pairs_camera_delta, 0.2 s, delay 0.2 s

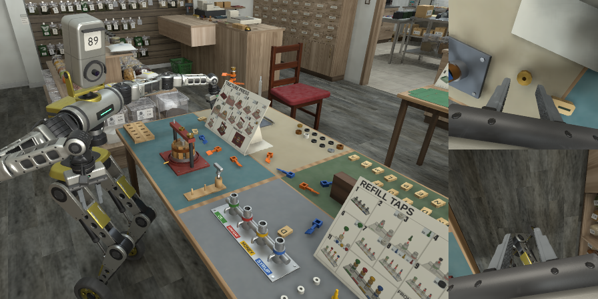R -418 164 1022, 0 88 48, -82 27 -51, 38. L -46 -248 2043, 12 81 57, -74 45 -49, 46. Base. Camera 817, 0 -88 -48

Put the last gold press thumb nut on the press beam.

L: position x=+5 y=+7 z=+3 rotation rx=+0.1 ry=+0.1 rz=+0.0
